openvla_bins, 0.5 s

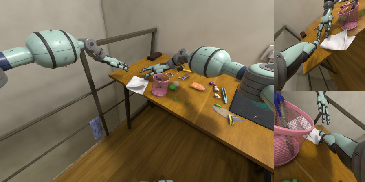R 113 -66 694, -16 73 66, -91 -36 18, 11, tips 55 104 74, 26 107 124, 4 153 102, -18 145 97. L -127 -86 635, 0 78 63, -74 42 -52, 23, tips 55 -104 74, 24 -131 110, 5 -153 102, -18 -145 97. Camera 1124, 0 -78 -63

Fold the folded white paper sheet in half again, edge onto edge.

128 128 128 128 128 128 30 128 128 128 122 125 130 128 128 128 128 128 128 121 166 73 135 111 108 62 128 128 128 128 128 128 128 128 128 128 128 128
